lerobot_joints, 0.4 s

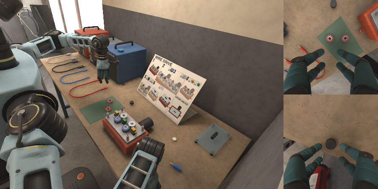R joints 106 109 -125 131 -107 87 -92, 264 -416 857, -13 -6 -99, 45 -89 0, 39, tips 19 -28 131, 19 28 131, -19 28 131, -19 -28 131. L joints 92 45 -84 110 -87 96 -65, 438 149 1002, 0 0 -100, -64 -77 0, 28, tips 19 22 131, 19 -22 131, -19 -21 131, -19 22 131. Torso joints 688. Base. Camera 92 -562 1456, 55 60 -58, 76 -65 6
{"right_j1.pos": 106.1, "right_j2.pos": 109.2, "right_j3.pos": -124.7, "right_j4.pos": 131.0, "right_j5.pos": -107.2, "right_j6.pos": 87.0, "right_j7.pos": -91.5, "right_grip.pos": 35, "right_thumb_x.pos": 18.6, "right_thumb_y.pos": -27.7, "right_thumb_z.pos": 131.1, "right_index_x.pos": 18.6, "right_index_y.pos": 27.7, "right_index_z.pos": 131.1, "right_middle_x.pos": -18.6, "right_middle_y.pos": 28.3, "right_middle_z.pos": 130.9, "right_ring_x.pos": -18.6, "right_ring_y.pos": -28.3, "right_ring_z.pos": 131.0, "left_j1.pos": 91.9, "left_j2.pos": 45.4, "left_j3.pos": -83.9, "left_j4.pos": 110.1, "left_j5.pos": -86.5, "left_j6.pos": 96.5, "left_j7.pos": -64.8, "left_grip.pos": 25, "left_thumb_x.pos": 18.7, "left_thumb_y.pos": 21.8, "left_thumb_z.pos": 130.9, "left_index_x.pos": 18.6, "left_index_y.pos": -22.2, "left_index_z.pos": 130.9, "left_middle_x.pos": -18.6, "left_middle_y.pos": -21.3, "left_middle_z.pos": 130.7, "left_ring_x.pos": -18.6, "left_ring_y.pos": 21.8, "left_ring_z.pos": 130.8, "t1.pos": 688.2, "forward.pos": 0.0, "left.pos": 0.0, "turn_left.pos": 0.0}

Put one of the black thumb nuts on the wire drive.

{"right_j1.pos": 101.1, "right_j2.pos": 107.4, "right_j3.pos": -122.9, "right_j4.pos": 129.9, "right_j5.pos": -107.4, "right_j6.pos": 83.2, "right_j7.pos": -90.9, "right_grip.pos": 35, "right_thumb_x.pos": 18.6, "right_thumb_y.pos": -27.8, "right_thumb_z.pos": 131.1, "right_index_x.pos": 18.6, "right_index_y.pos": 27.8, "right_index_z.pos": 131.0, "right_middle_x.pos": -18.6, "right_middle_y.pos": 28.4, "right_middle_z.pos": 130.9, "right_ring_x.pos": -18.6, "right_ring_y.pos": -28.3, "right_ring_z.pos": 130.9, "left_j1.pos": 91.9, "left_j2.pos": 45.4, "left_j3.pos": -83.9, "left_j4.pos": 110.1, "left_j5.pos": -86.5, "left_j6.pos": 96.5, "left_j7.pos": -64.8, "left_grip.pos": 25, "left_thumb_x.pos": 18.7, "left_thumb_y.pos": 21.5, "left_thumb_z.pos": 131.0, "left_index_x.pos": 18.6, "left_index_y.pos": -23.2, "left_index_z.pos": 130.9, "left_middle_x.pos": -18.6, "left_middle_y.pos": -20.8, "left_middle_z.pos": 130.1, "left_ring_x.pos": -18.6, "left_ring_y.pos": 21.0, "left_ring_z.pos": 131.2, "t1.pos": 688.2, "forward.pos": -0.1, "left.pos": 0.0, "turn_left.pos": 0.0}
